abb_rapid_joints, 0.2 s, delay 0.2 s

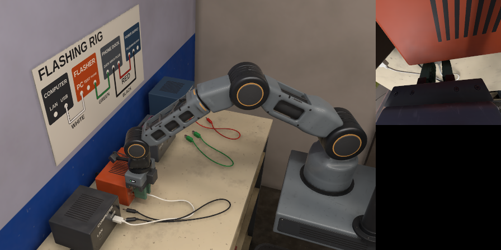R joints -23 54 74 0 53 23, 578 214 52, -1 -1 -100, 0 -100 1, 16. Torso joints 497. Base. Camera 161 939 871, 29 -77 -57, -94 -35 0
MoveAbsJ [-22.5,53.8,73.7,-0.3,52.9,22.7], vmax, fine, tool0;
g_MoveTo 15.9;
Set_torso [497.1];
Set_base [0.0,0.0,0.0];

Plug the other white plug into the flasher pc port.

MoveAbsJ [-22.4,54.6,72.3,-0.3,53.6,22.5], vmax, fine, tool0;
g_MoveTo 9.0;
